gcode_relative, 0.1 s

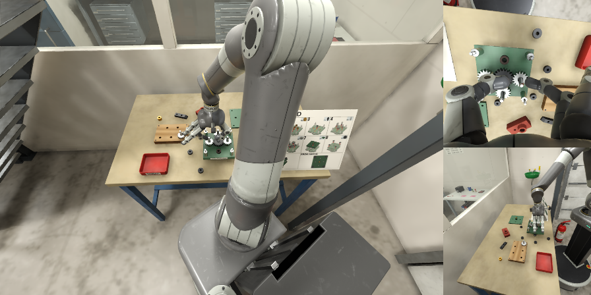R 437 -147 138, -7 10 -99, 53 85 5, 28, tips 0 -27 158, 30 125 157, 0 24 160, -30 124 157. Base. Head -36 55. Camera -2 114 795, 46 -34 -82, -59 -81 0

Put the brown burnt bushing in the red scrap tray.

G91 G1 X-8.0 Y-3.4 Z-10.9 A-0.1 B0.7 C0.3 S27.6
